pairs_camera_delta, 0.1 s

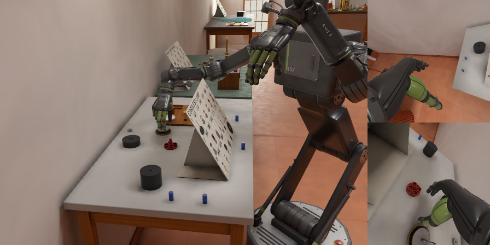R -79 5 1577, 3 92 39, -33 38 -86, 70, tips 15 4 125, 24 89 126, 6 90 126, -10 41 66, -21 39 60. L 226 -132 976, 4 92 40, 82 -25 51, 96, tips 15 12 123, 21 -106 124, 4 -106 125, -13 -107 122, -28 -104 102. Base. Camera 708, -3 -92 -40

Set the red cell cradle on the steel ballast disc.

R: position x=+10 y=+22 z=-29 rotation rx=-0.3 ry=-7.3 rz=-3.2 grip=-1 thumb thumb_x=+0 thumb_y=+0 thumb_z=+0 middle middle_x=+0 middle_y=+1 middle_z=-1 ring ring_x=+0 ring_y=+0 ring_z=+0 little little_x=+1 little_y=+0 little_z=+0 | L: position x=+0 y=+0 z=+0 rotation rx=+0.0 ry=+0.0 rz=+0.1 | base forward=+0 left=+0 turn_left=+0.0
